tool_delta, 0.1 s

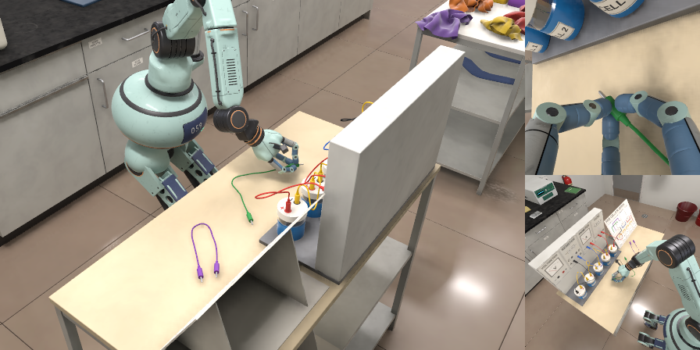R 110 946 1284, 70 69 17, -67 72 -17, 7, tips 0 -10 143, 12 4 144, -12 4 144. Base. Camera 984, 1 61 79, 100 -2 0

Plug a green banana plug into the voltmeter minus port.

R493491498505498502493t500501500i492499497m507499497
